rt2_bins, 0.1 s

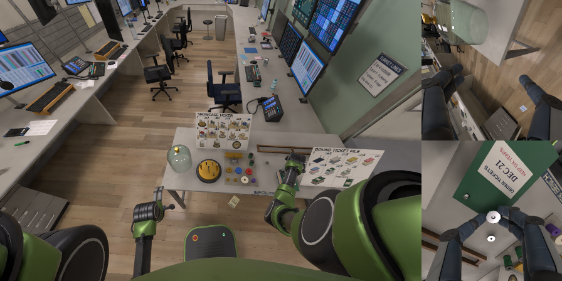R 459 -550 81, -2 4 -100, -60 80 5, 19, tips 0 -18 146, 12 18 147, -12 18 147. L 326 241 176, 70 7 -71, -71 -6 -70, 98, tips 0 58 145, 12 -57 146, -12 -57 147. Base. Camera 104 -8 989, 58 -5 -81, -9 -100 0

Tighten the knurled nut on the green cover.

0 127 128 128 128 129 104 249 128 132 125 128 125 126 128 126 126 128 128 128 128 128 128 56 128 128 128 128 128 128 128 128 128 128 128 128
